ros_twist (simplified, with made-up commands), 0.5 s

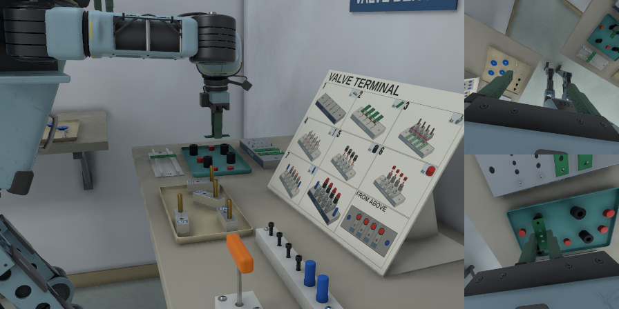R 526 -63 68, 0 0 -100, -26 -97 0, 21. L 330 279 391, 0 0 -100, 0 -100 0, 110. Base. Camera -84 -1206 381, 48 83 -28, 87 -50 -1

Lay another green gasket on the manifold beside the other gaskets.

right_twist: {linear: {x: 0.202, y: -0.093, z: -0.011}, angular: {x: 0.00, y: 0.00, z: 0.00}}
right_gripper: {position: 0.013}
left_twist: {linear: {x: 0.000, y: 0.000, z: 0.000}, angular: {x: 0.00, y: 0.00, z: 0.00}}
left_gripper: {position: 0.110}
cmd_vel: {linear: {x: 0.000, y: 0.000}, angular: {z: 0.000}}
